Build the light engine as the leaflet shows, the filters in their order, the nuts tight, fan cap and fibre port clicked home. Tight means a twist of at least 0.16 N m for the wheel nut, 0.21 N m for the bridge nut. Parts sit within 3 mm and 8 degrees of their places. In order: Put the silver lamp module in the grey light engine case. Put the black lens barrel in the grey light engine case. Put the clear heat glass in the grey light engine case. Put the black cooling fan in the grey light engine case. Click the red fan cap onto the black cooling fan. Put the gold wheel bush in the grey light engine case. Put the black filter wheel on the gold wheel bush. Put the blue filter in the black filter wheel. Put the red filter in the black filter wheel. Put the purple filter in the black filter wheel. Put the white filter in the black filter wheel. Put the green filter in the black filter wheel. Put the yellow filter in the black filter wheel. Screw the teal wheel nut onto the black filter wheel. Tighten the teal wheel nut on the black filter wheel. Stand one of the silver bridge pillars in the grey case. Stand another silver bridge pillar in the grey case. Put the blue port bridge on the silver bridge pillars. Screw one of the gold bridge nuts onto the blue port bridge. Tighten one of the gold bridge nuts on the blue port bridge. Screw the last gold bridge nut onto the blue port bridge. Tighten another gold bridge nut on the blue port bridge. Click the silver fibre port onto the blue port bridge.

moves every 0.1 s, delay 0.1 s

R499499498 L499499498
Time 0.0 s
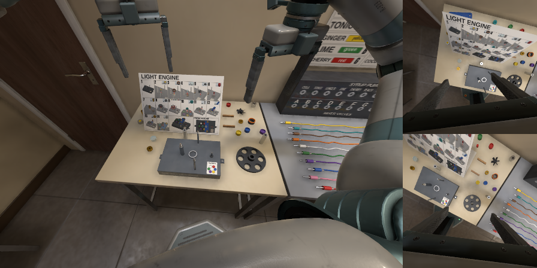C550 R552559341500600500596500529128e626531333 L458550361500600500596500529128e397508307

R499498498 L499498498
R499494498e499496501 L499494498e501496501
R499488499e499490501 L499488498e501491501
R499482499e499484501 L499482498e501484501
R499476498e499479501 L499476498e502479501
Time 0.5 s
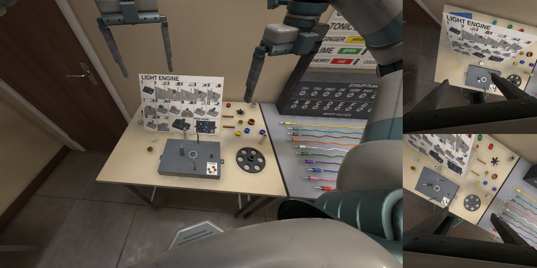C550 R552559341500600500596500529128e626531333 L458550361500600500596500529128e398508306

R499470498e498475502 L499471499e503475501
R500468498e498473502 L499468499e503473501
R500468498e498472502 L500468499e503472501
R499470498e499472501 L500470498e502473501
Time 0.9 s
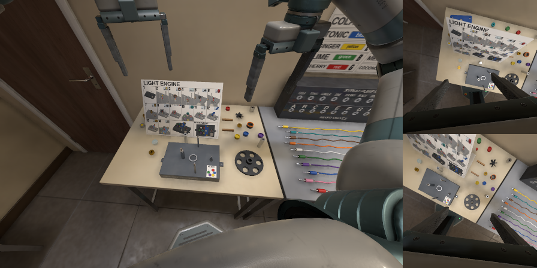C550 R552558341500600500596500529128e626531333 L458548361500600500596500529128e398508306

R499470499e498473501 L499471498e502474501
R499474499e499475501 L499474498e501476501
R499473499e499476501 L499473498e501476502
R499472498e499474501 L499472498e501475502
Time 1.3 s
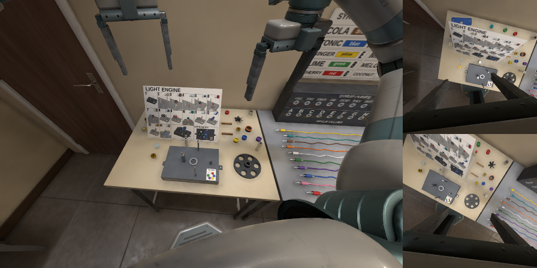C550 R552557341500600500596500529128e626531333 L458548361500600500596500529128e398507306

R499472498e499474501 L499472498e501474502
R499471498e499473501 L499471498e501473501
R499472498e499474501 L499472498e501474501
R499471498e499473501 L499471498e502474501
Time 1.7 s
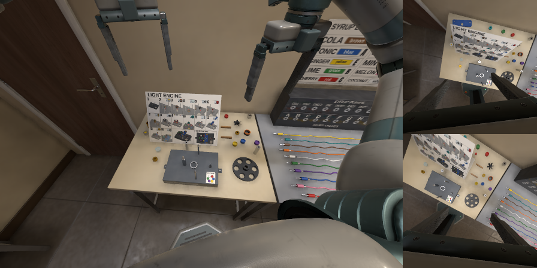C550 R552558341500600500596500529128e626531333 L458548361500600500596500529128e398508306

R499472498e499474501 L499472499e502475502
R499471498e499474501 L499472499e502474502
R499471498e499474502 L499472498e502474502
R499471498e499473501 L499472498e501473501
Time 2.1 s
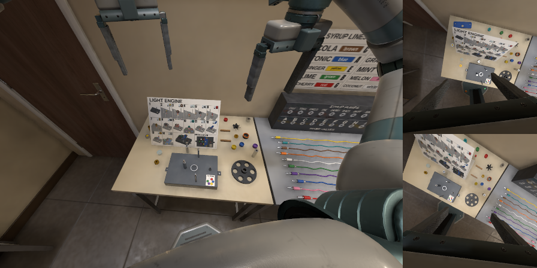C550 R552557341500600500596500529128e626530333 L458548361500600500596500529128e398507306

R499472498e499473501 L499472498e501474501
R499471498e499473501 L499471498e502474501
R499473499e499475501 L499473498e502475502
R499473499e499475502 L499473498e502475502
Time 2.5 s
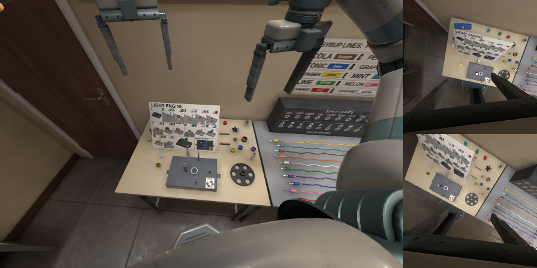C550 R552557341500600500596500529128e626531333 L458548361500600500596500529128e398508306

R499473499e499475502 L500473498e501474502
R499473498e500474501 L499473498e501474502
R499476498e500475500 L499476498e500476502
R499480498e501480500 L499481498e500481502
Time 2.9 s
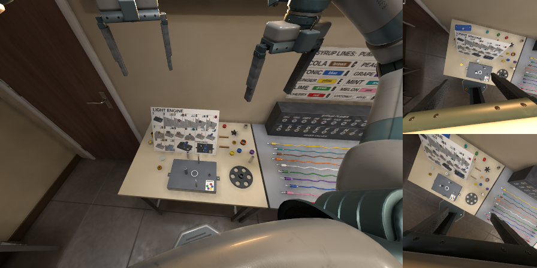C550 R552558341500600500596500529128e626531333 L458549361500600500596500529128e398508306

R499487498e500487501 L499487498e501487502
hold
hold
hold
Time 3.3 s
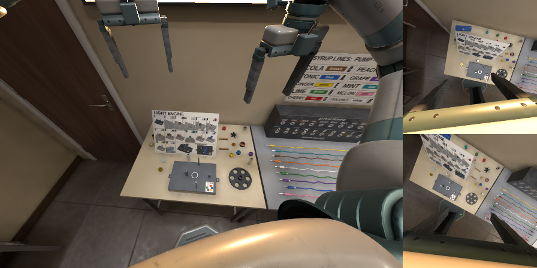C550 R552560341500600500596500529128e626531333 L458550361500600500596500529128e397508306

hold
hold
hold
B504502495
R499498498 B513505486
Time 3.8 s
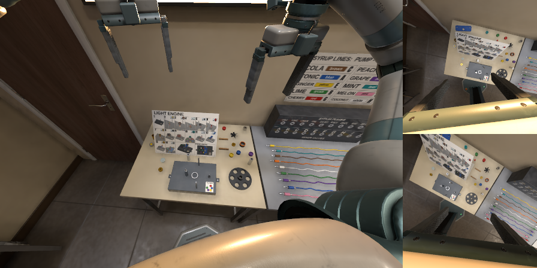C550 R552560341500600500596500529128e626531333 L458550361500600500596500529128e397507306

B523508475
B532511466
B539513458
B544514452
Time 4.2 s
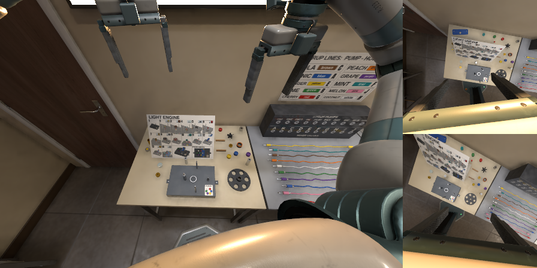C549 R551559342500600500596500529128e625531335 L458550362500600500596500529128e397508308

B547515449
B547515448
B545515450
B541514454
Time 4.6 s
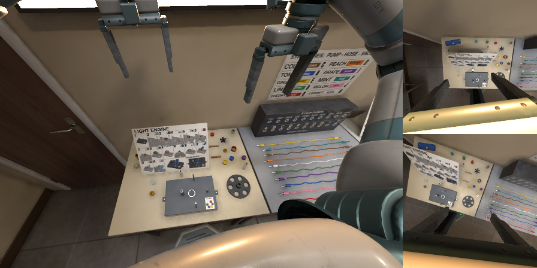C550 R552559341500600500596500529128e627531332 L459550361500600500596500529128e398507306

B536512460
B529509468
B519507479
B509503490
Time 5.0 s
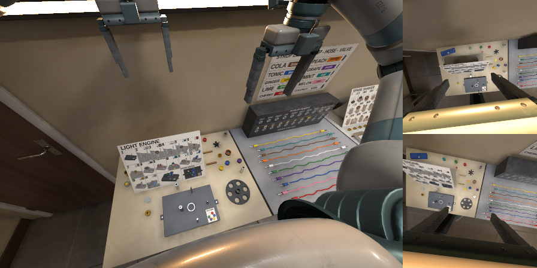C550 R552559340500600500596500529128e627531332 L459550360500600499596500529128e398507305

hold
hold
hold
hold
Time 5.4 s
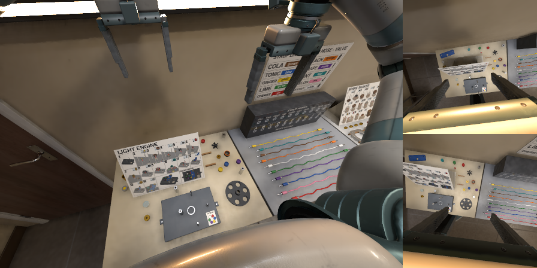C550 R552559340500600500596500529128e627531332 L459550360500600500596500529128e397507306

hold
hold
hold
hold
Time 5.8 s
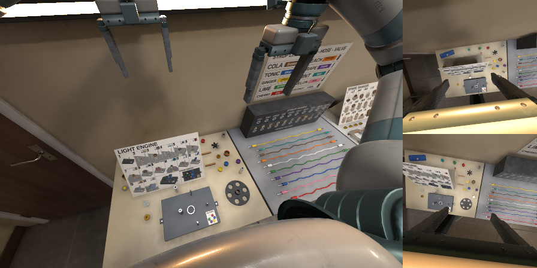C550 R552559341500600500596500529128e626531333 L458550361500600500596500529128e398508306

hold
hold
hold
hold
